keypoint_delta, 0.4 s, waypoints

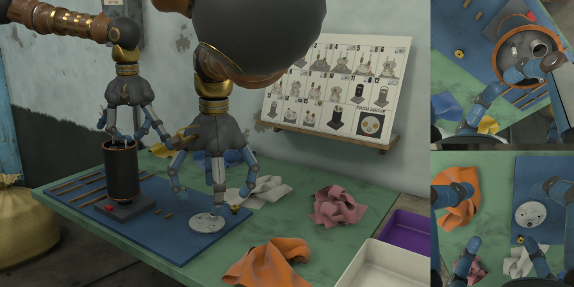R -3 371 732, 0 100 0, -13 0 99, 112, tips 0 -66 179, 65 0 178, 0 66 178, -65 0 178. L -225 336 972, 0 100 0, -61 0 -79, 11, tips 0 16 162, 145 0 158, 0 -15 162, -145 0 159. Base. Camera 540, 0 33 94, 100 0 0

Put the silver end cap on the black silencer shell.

R500500500501500495500500504t500500500i500500500m500500500r500500500 L501461500497501496502501503t500500501i501500500m500500500r498500498 B500500500
